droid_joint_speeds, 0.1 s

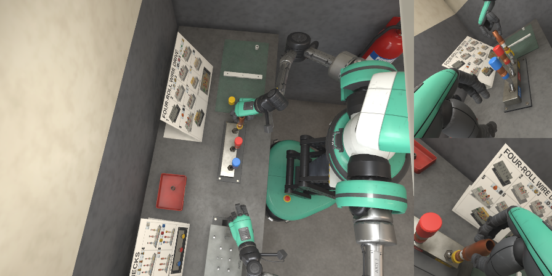R joints 72 40 -62 125 44 -101 69, 455 -79 211, 2 -2 -100, 100 0 2, 17, tips 15 30 124, 23 61 125, 7 64 125, -10 43 56, -22 41 51. L joints 18 100 -25 106 161 -55 -87, 418 304 208, 14 -38 -91, -32 86 -40, 37, tips 15 -21 124, 24 -73 125, 6 -73 125, -10 -41 66, -21 -40 59. Torso joints 279. Base. Camera 493 336 1281, 8 -28 -96, -99 -13 -5

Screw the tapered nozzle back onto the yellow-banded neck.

[-0.06, 0.02, -0.03, 0.02, -0.06, 0.05, 0.01, 0.98, 0.000, 0.000, 0.000, 0.000, 0.000, 0.000, 0.000, 0.000, 0.000, 0.000, 0.000, 0.000, 0.000, 0.000, 0.000, 0.00, 0.01, -0.01, 0.01, 0.01, 0.00, 0.00, 0.61, 0.000, 0.000, 0.000, 0.000, 0.000, 0.000, 0.000, 0.000, 0.000, 0.000, 0.000, 0.000, 0.000, 0.000, 0.000, 0.000, 0.000, 0.000, 0.00]
